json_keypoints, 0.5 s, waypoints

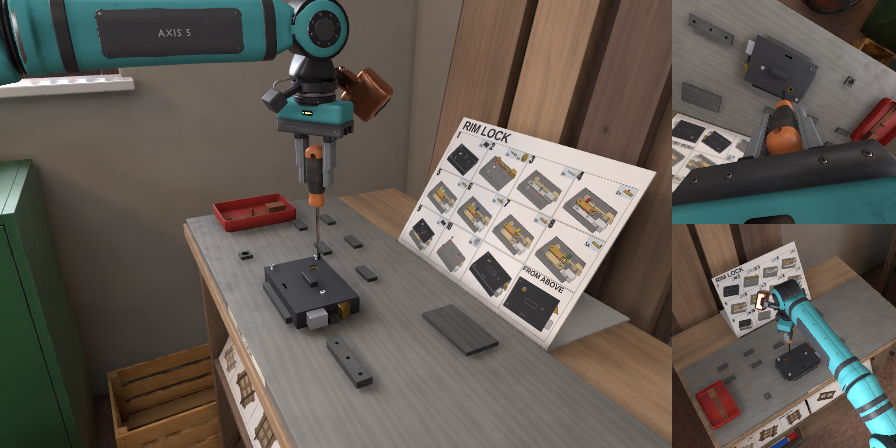R 735 -9 228, 0 0 -100, -64 77 0, 33. Camera 464 -708 478, 37 84 -41, 92 -40 0
{"arm": {"points": [734.4, -9.1, 347.9, 751.6, -29.8, 228.0, 717.8, 11.0, 227.8]}}

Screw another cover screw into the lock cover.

{"arm": {"points": [741.8, 10.7, 348.4, 762.9, 13.7, 228.3, 720.0, 8.0, 228.4]}}
